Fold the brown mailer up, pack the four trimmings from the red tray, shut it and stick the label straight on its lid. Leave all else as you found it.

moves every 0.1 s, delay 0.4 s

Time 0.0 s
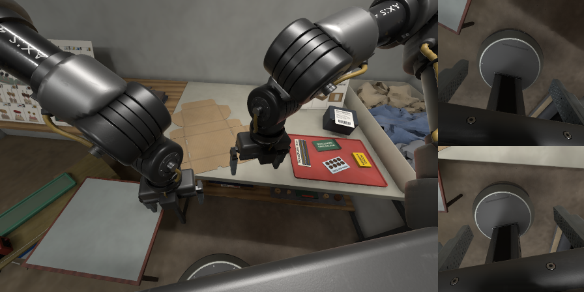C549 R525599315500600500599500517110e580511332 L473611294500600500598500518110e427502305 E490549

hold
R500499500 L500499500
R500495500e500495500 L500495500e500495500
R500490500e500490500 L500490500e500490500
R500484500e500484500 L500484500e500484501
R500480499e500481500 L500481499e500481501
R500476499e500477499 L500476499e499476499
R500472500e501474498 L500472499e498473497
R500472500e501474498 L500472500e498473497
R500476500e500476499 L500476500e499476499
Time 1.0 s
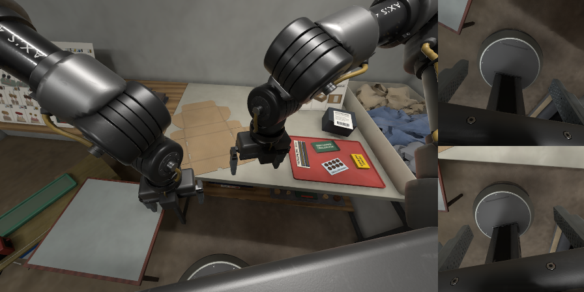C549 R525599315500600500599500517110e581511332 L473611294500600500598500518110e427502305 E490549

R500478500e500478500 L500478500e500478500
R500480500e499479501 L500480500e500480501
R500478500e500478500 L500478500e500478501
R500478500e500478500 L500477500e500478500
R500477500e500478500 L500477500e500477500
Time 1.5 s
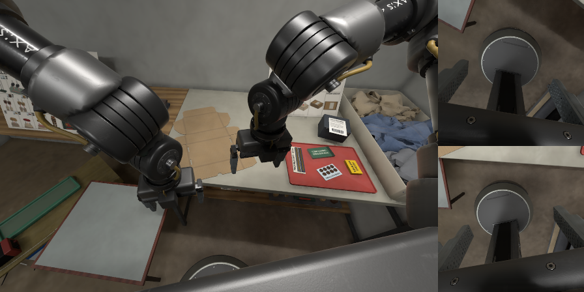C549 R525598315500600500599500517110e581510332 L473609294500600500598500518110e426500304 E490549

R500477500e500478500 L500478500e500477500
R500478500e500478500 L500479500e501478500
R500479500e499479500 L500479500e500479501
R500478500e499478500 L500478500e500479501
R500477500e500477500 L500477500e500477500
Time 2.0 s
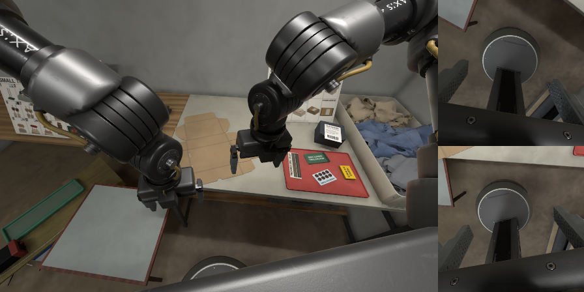C549 R525598315500600500599500517110e581510331 L473609294500600500598500518110e426500304 E490549

R500477500e500477500 L500477500e500477500
R500477499e500477500 L500477499e500477500
R500477499e500477500 L500476499e500477500
R500478500e499478500 L500478500e500477500
R500478500e499478500 L500478500e500478500
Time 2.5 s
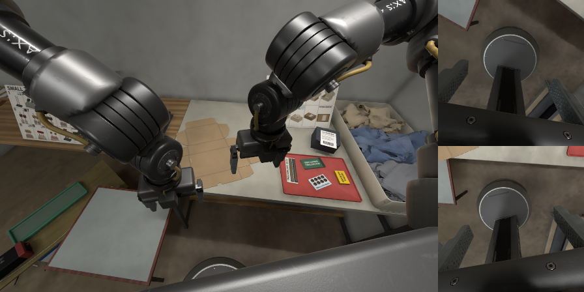C549 R525598315500600500599500517110e581510331 L473610294500600500598500518110e426501304 E490549

R500478500e500478500 L500478500e500478500
R500477500e500478500 L500478500e500478500
R500478500e500478500 L500478500e500478500
R500481500e499480501 L500481500e501480502
R500485500e497483503 L500485500e502484504
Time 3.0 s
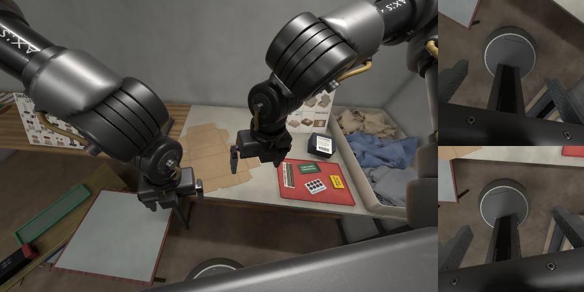C549 R525598315500600500599500517110e581510331 L473610294500600500598500518110e426500305 E490549

R499491500e498489503 L500491500e502490503
R500496500
hold
hold
hold
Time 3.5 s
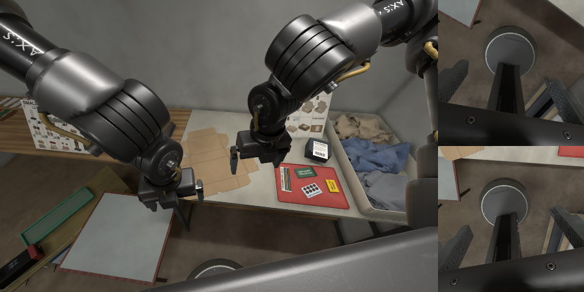C549 R525599315500600500599500517110e581511332 L473611294500600500598500518110e427501305 E490549

hold
E507499
E523497
E539495
E542494
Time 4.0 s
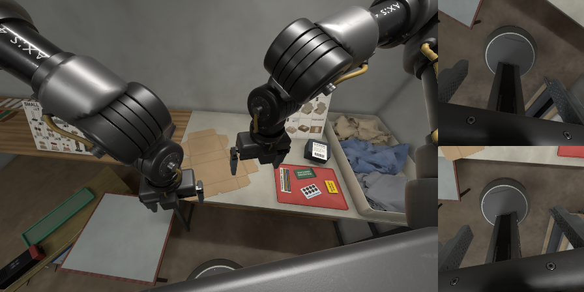C549 R525599315500600500599500517110e581511332 L473611294500600500598500518110e427502305 E490549

hold
hold
hold
hold
hold
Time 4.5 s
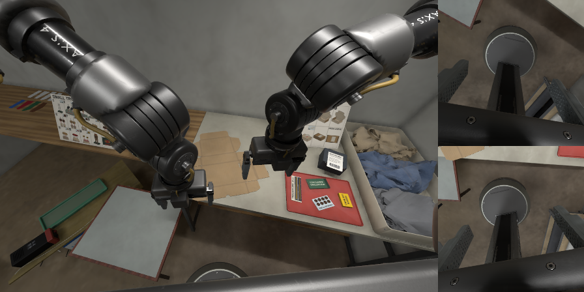C548 R534600311500600500600500505110e592511322 L481611297500600500600500506110e436502313 E497548

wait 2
B500500498
B500500489
B500500474
B500500457
R503500499 B500500444
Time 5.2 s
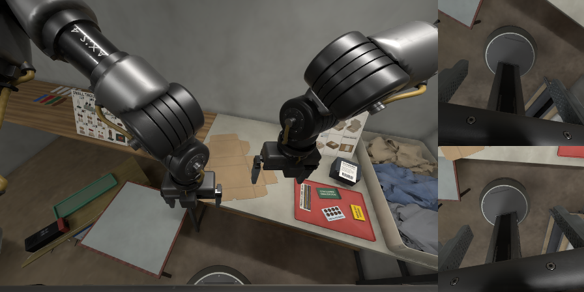C548 R538600309500600500600500500110e596511316 L484612298500600500600500500110e440502317 E500548

B500500434
L503499499 B500500428
B500500425
B500500424
B500500427
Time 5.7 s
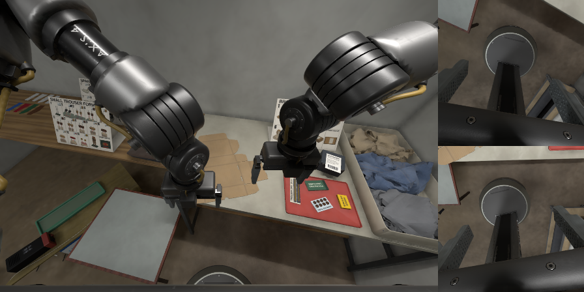C548 R539600309500600500600500500110e597511316 L484612298500600500600500500110e441502317 E500548

L499500500 B500500436
B500500448
B500500460
B500500475
B502500490
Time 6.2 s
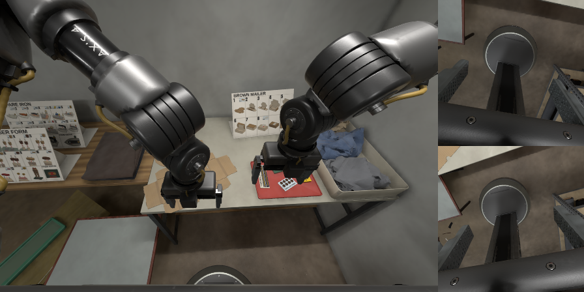C548 R539600309500600500600500500110e597511316 L484611298500600500600500500110e441502317 E500548

R497500500 L497500500 B510500499
B524500501
B539500501
B551500500
B558500500
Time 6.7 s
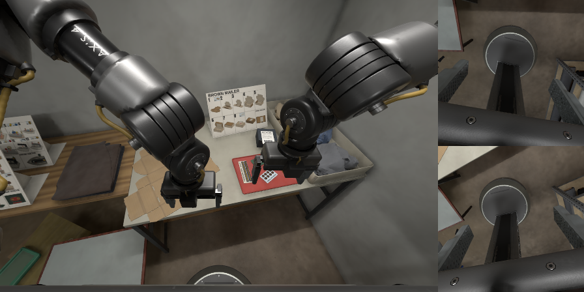C548 R538600309500600500600500500110e596511317 L484611298500600500600500500110e440502317 E500548

B561500500
B558500500
B552500499
B540500499
B525500500
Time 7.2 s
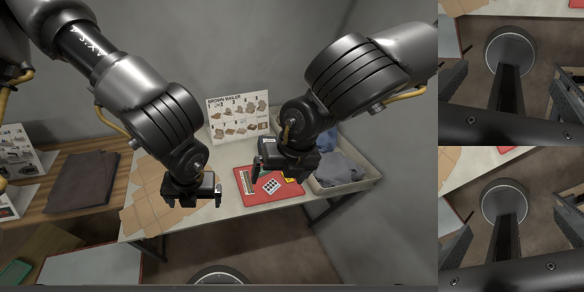C548 R538600309500600500600500500110e596511317 L484611298500600500600500500110e440502317 E500548

B510500502
B502500510
B499500523
R498498497 B499500539
L497500501 B499500553
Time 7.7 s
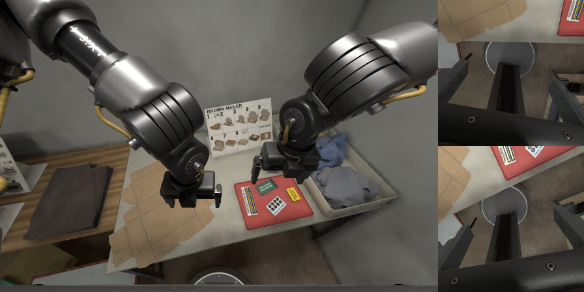C548 R538600308500600499600500500110e597511315 L484612297500600500600500500110e440502315 E500548

B500500564
B501500572
B500500576
R499499498 B500500576
B500500576
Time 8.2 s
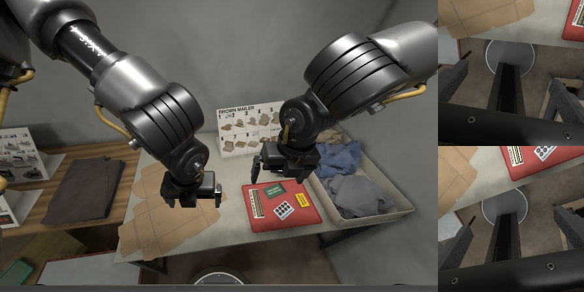C548 R538600309500600500600500500110e596511318 L484611298500600500600500500110e440502318 E500548

B500500570
B499500561
B500500551
R502500499 B500500538
B500500521
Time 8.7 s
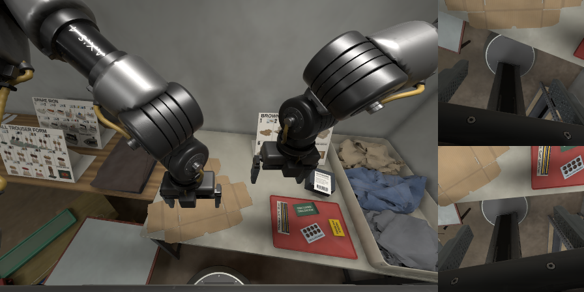C548 R538600309500600500600500500110e596511317 L484611298500600500600500500110e440502317 E500548

L502500499
hold
hold
R501500500
hold
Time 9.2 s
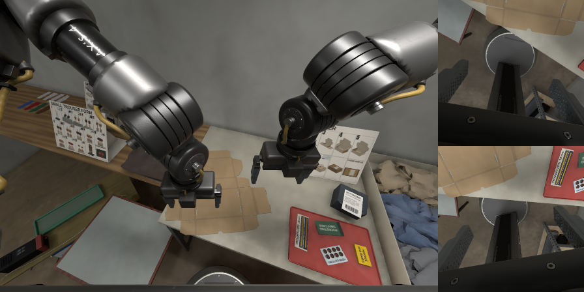C548 R538600309500600500600500500110e597511316 L484611298500600500600500500110e441502316 E500548

hold
hold
hold
hold
hold
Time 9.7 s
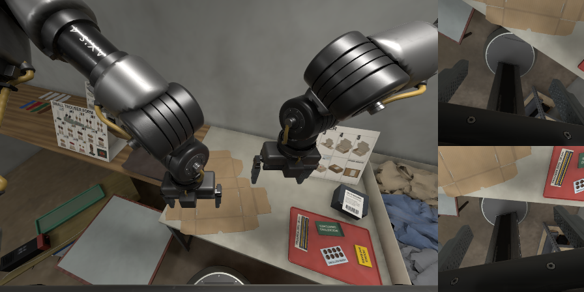C548 R538600309500600500600500500110e596511316 L484611298500600500600500500110e440502317 E500548

R496509507498521501495e498498500 L501508508499478499495
R492518514496543503500e499507504 L503516516498456497500
R491523520495555503500e501517508 L503521522497444496500
R492524521495555502500e503524511 L503521524497444496500
R493525521495555502500e503526510 L503521523496443497500
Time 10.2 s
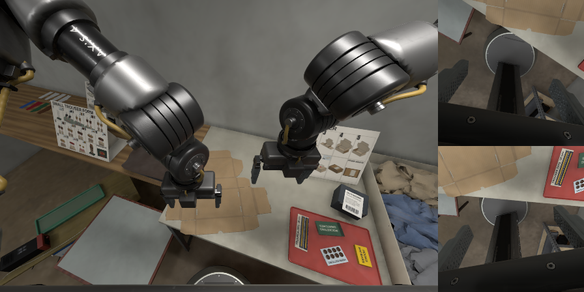C548 R538600309500600500600500500110e596511317 L484611298500600500600500500110e440502317 E500548

R493524519495555502500e503525509 L502519521496444497500
R493523518494555501500 L502519520495444497500
R493523519494556500500 L500519521495443497500
R493525520494556500500 L499521522494443497500
R494525521494555500500 L499521524494444497500e484524507
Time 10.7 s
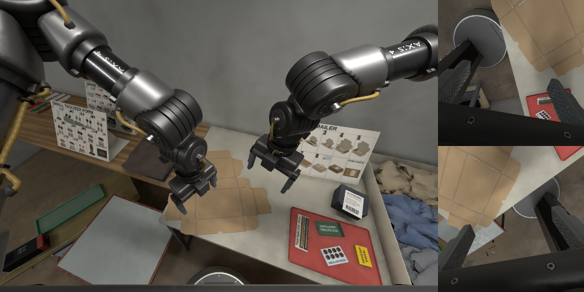C548 R535610317494600494565500424105e597519320 L486621307506600498563498577105e435512322 E500548

R495526521493554500500 L499521523493444497500e485524506
R497526521493555499500 L498520523493443497500e485525505
R497526520493555499500 L497520522492444498500e484526505
R497526520493555498500 L496521522492444498500e486527504
R497526519493555498500 L495522522492444498500e487526503
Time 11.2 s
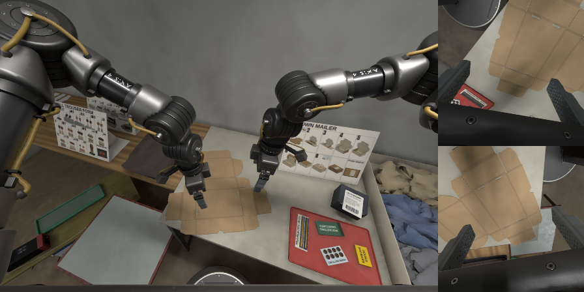C548 R531623327487599493475490404105e597533324 L486631318514599498471506595105e427525327 E500548

R497527520493555498500 L494523522492444498500
R498528519492555498500 L493523522491444498500
R499528519492554498500e495525501 L493523522491444499500
R500528518492555498500e493524502 L492524521491444499500
R500528518493555498500 L491525520491445499500
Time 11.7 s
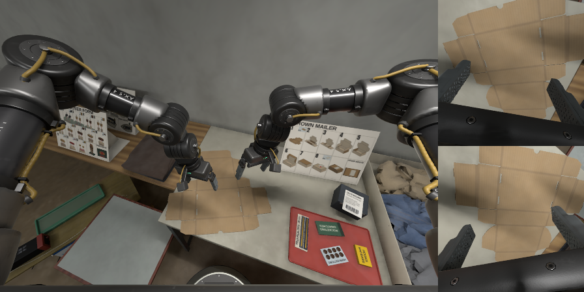C548 R530636338483598494407482467105e596546327 L484642330519598500405518527105e420538330 E500548

R501529517493555498500 L490525520491444499500
R501530517493555498500 L490526519491444500500
R501528517493554497500 L489525519491444500500e498526498
R502529516493555497500 L489526518491444500500e501526498
R503529515493555497500 L488526517492444501500e501527497
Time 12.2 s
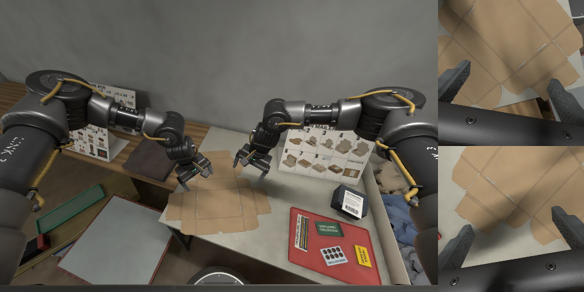C548 R529651347483598497421488560105e593561328 L480655341519598504427517434105e415554330 E500548

R503529515494555497500 L488526516492444501500e503529496
R503529514494554496500 L487527515492444501500e505528496
R504529513495555496500 L487527514493443502500
R504529512496555496500 L487527512493444503500
R504528511496555496500 L487526512494445503500
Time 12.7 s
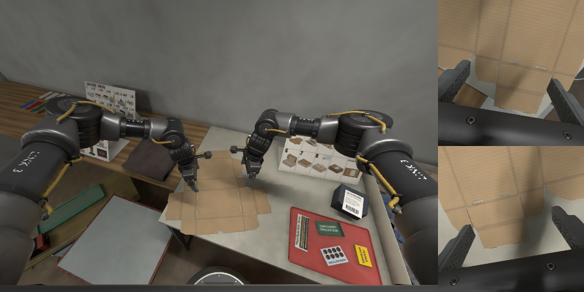C548 R530665356486599499504501600105e588575327 L474667350515599505516503401105e414568329 E500548

R504528510496555496500 L486526511494444503500
R505526509497552495500 L487524509495447503500e514522495
R503517505499533496500 L492515505497466502500e511512498
L496505502499486501500e505505500
R500500500501502500500
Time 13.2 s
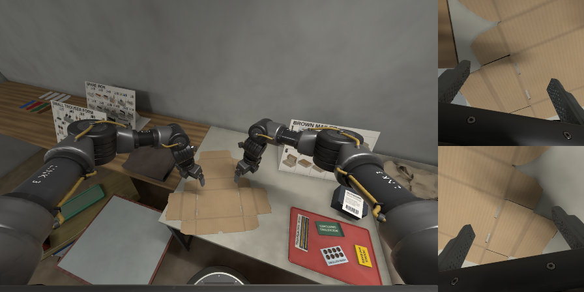C548 R532680362493600500584506554105e579588325 L468681357507600503591495458105e418582326 E500548

hold
hold
hold
R498514505 L498514504
R497528508 L497528508
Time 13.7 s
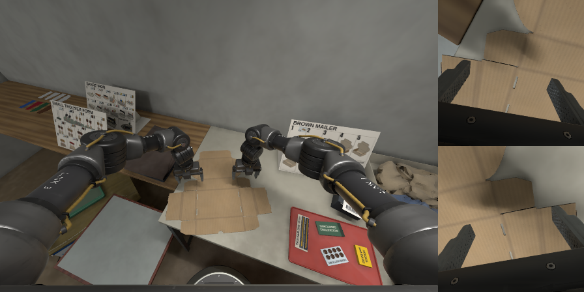C548 R533687365498600500600502507105e572594324 L464687359503600500600497508105e422588325 E500548

R497538505 L497538506
R499538502500500500500 L499538503
R500532499 L500530500
R499519500 L501519499
R498509501 L501510500
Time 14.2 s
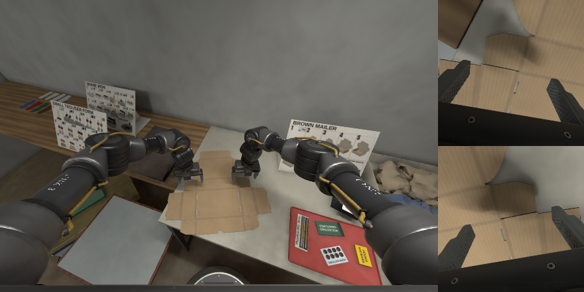C548 R532693366497600500600503507105e566596323 L463692361503600500600497508105e425591324 E500548

R498504502 L502507499
R496503501e492502497 L505503501e509501500
R492502500e490501496 L509502501
R489501499e489499495 L512501501
R492502499 L509501500
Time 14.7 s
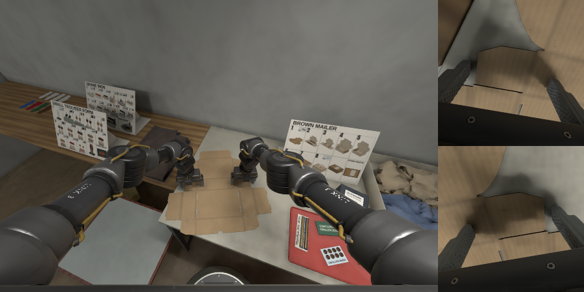C548 R532705367497600500600503507105e546602317 L463706362503600500600497508105e434600321 E500548

R492500500e500498501 L509500500
R492499500e505496504 L509499500
R492497500e506496504 L509497500
R492494499e506496504 L509494500
R490492498e509496503 L509490500
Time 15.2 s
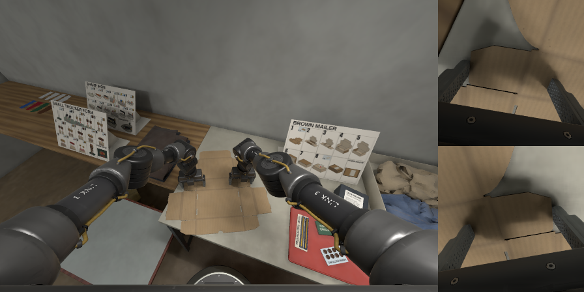C548 R530706367498600500600502507107e542602316 L465706362502600500600498508107e438600321 E500548

R490489498e514497504 L510488500
R489488497e520498505 L511487500
R488486498499499504507e525498505 L512486500500500496500
R487485498499499508500e532498506 L514485500500500493500
R485483499499500512500 L515484500501500489500
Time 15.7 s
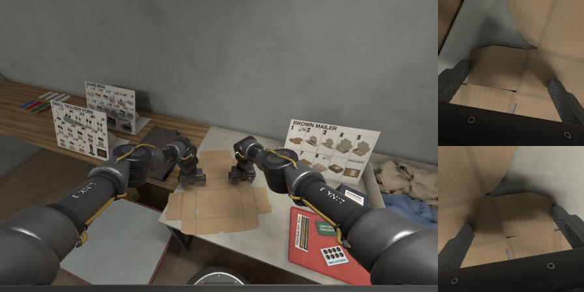C548 R530704367500600500600500507108e545600318 L466704362501600500600499508108e437598321 E500548

R484483499499500514500 L517483501501501487500
R483483499499499514500 L518483501501501486500
R481485498499499513500 L520484501500500487500
R481487498499499512490 L520487501500500488493
R482490499498500512500 L520489501500500488500
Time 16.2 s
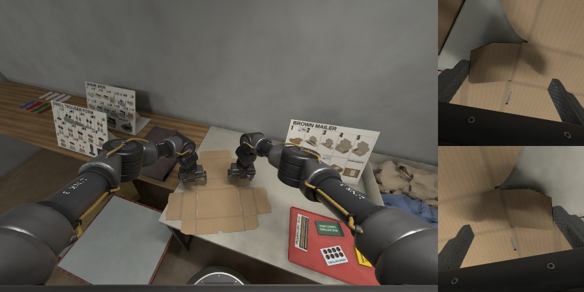C548 R527697367495600500600505507108e558599321 L468697363505600501600495508108e431594323 E500548

R483491499498500514484 L518491501501500486484
R485493499498500517500 L515493501501500483500
R488495499498500518490 L511496500501500481489
R491499499499500518500 L509499500501500481500
R492503499499500517480 L508503500501500483481
